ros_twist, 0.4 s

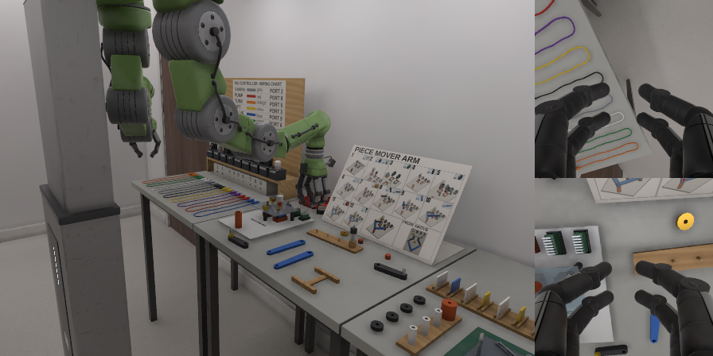R 565 -66 102, 0 0 -100, -3 -100 0, 24, tips 18 -20 147, 18 20 147, -18 20 146, -18 -20 146. L 237 546 196, 0 0 -100, -90 43 0, 30, tips 18 23 147, 18 -23 147, -18 -23 146, -18 23 147. Base. Camera -260 -886 480, 59 76 -25, 79 -61 2

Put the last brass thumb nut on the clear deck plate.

right_twist: {linear: {x: 0.000, y: 0.000, z: 0.000}, angular: {x: 0.00, y: 0.00, z: 0.00}}
right_gripper: {position: 0.024}
right_thumb: {thumb_x: 0.000, thumb_y: 0.000, thumb_z: 0.000}
right_index: {index_x: 0.000, index_y: 0.000, index_z: 0.000}
right_middle: {middle_x: 0.000, middle_y: 0.000, middle_z: 0.000}
right_ring: {ring_x: 0.000, ring_y: 0.000, ring_z: 0.000}
left_twist: {linear: {x: -0.001, y: 0.000, z: 0.000}, angular: {x: 0.00, y: 0.00, z: 0.00}}
left_gripper: {position: 0.030}
left_thumb: {thumb_x: 0.000, thumb_y: 0.000, thumb_z: 0.000}
left_index: {index_x: 0.000, index_y: 0.000, index_z: 0.000}
left_middle: {middle_x: 0.000, middle_y: 0.000, middle_z: 0.000}
left_ring: {ring_x: 0.000, ring_y: 0.000, ring_z: 0.000}
cmd_vel: {linear: {x: 0.031, y: -0.226}, angular: {z: -0.004}}
